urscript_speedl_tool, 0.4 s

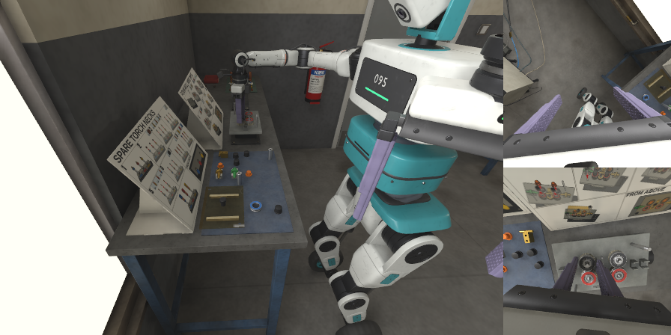R -48 441 1004, 0 100 0, 21 0 98, 44. L 205 219 173, 0 100 0, -84 0 55, 128. Base. Camera 542, 0 59 81, 100 -1 0

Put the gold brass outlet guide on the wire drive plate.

speedl(in_tool([-0.003, -0.026, -0.063, 0.00, 0.00, 0.11]), a=5) # right
rq_move(166) # right
speedl(in_tool([0.000, 0.000, 0.000, 0.00, 0.00, 0.00]), a=5) # left
rq_move(0) # left
set_base([0.000, 0.000, 0.000])
